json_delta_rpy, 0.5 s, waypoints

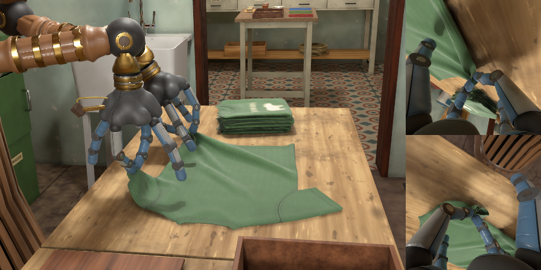R 406 -172 59, 0 0 -100, 41 91 0, 0, tips 0 -12 174, 116 0 177, 0 7 172, -116 0 177. L 511 91 48, 51 4 -86, -86 -8 -51, 0, tips 0 12 178, 116 0 177, 0 -6 174, -115 0 177. Camera 611 -1205 500, -5 94 -34, 100 4 -3

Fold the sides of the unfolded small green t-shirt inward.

{"right": {"position": {"x": 0.1, "y": 0.4, "z": 0.0}, "thumb": {"thumb_x": 0.0, "thumb_y": 15.4, "thumb_z": -10.4}, "index": {"index_x": -0.4, "index_y": 0.0, "index_z": 0.2}, "middle": {"middle_x": -0.3, "middle_y": -19.9, "middle_z": -15.0}, "ring": {"ring_x": -0.7, "ring_y": 0.0, "ring_z": -0.8}}, "left": {"position": {"x": -3.4, "y": 2.6, "z": -3.2}, "rotation": {"roll": 0.2, "pitch": -1.3, "yaw": -1.0}, "thumb": {"thumb_x": 0.0, "thumb_y": -22.6, "thumb_z": -15.7}, "index": {"index_x": 0.6, "index_y": 0.0, "index_z": -0.4}, "middle": {"middle_x": 0.2, "middle_y": 25.3, "middle_z": -19.3}, "ring": {"ring_x": -0.1, "ring_y": 0.0, "ring_z": -0.1}}}
